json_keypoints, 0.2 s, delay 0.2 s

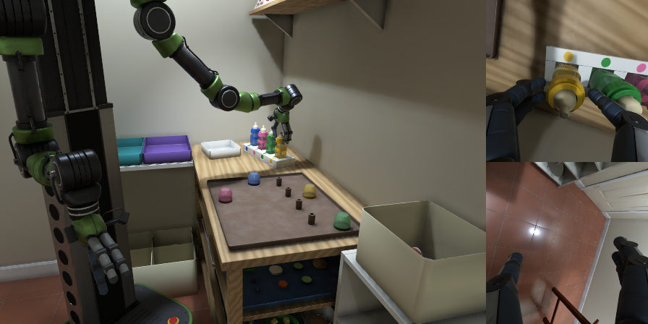R 471 -319 907, 66 -17 -73, 71 -18 68, 126, tips 0 -75 146, 12 74 147, -12 74 147. L 302 788 930, 0 0 -100, -90 44 0, 61, tips 0 40 145, 12 -38 146, -12 -39 146. Base. Camera 994 -642 1350, -51 80 -32, 84 54 0
{"right": {"points": [392.1, -298.7, 995.4, 419.1, -306.1, 857.7, 522.9, -332.6, 957.1], "thumb": [0.0, -74.9, 145.6], "index": [11.5, 73.7, 146.7], "middle": [-11.5, 73.7, 146.7]}, "left": {"points": [301.9, 788.2, 1050.5, 265.5, 806.3, 930.6, 338.0, 770.6, 930.4], "thumb": [0.0, 39.6, 145.4], "index": [11.5, -38.0, 146.0], "middle": [-11.5, -38.5, 146.1]}, "base": [0.0, 0.0, 0.000]}

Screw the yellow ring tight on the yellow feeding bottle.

{"right": {"points": [392.2, -298.8, 995.3, 419.2, -306.2, 857.7, 523.0, -332.7, 957.0], "index": [11.5, 73.6, 146.8], "middle": [-11.5, 73.6, 146.8]}, "left": {"points": [302.1, 788.3, 1050.7, 261.3, 792.8, 930.8, 342.1, 784.1, 930.6], "thumb": [0.0, 40.1, 145.4], "middle": [-11.5, -38.9, 146.1]}, "base": [0.0, -0.1, 0.000]}
